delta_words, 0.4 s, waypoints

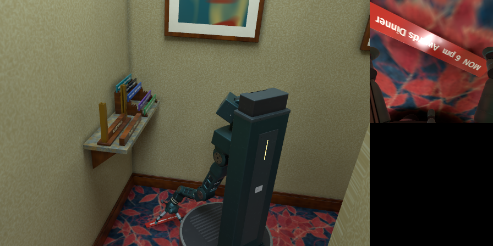R -24 1498 1591, -1 100 -8, 94 4 35, 148, tips 0 -108 136, 94 54 138, -94 54 138. Base. Camera 1529, 2 42 91, 100 -5 0

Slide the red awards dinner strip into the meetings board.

R left 8 up 15 near 14 tipaway 3 ccw 16 close 1t500500500i501500499m499500499 B500500500
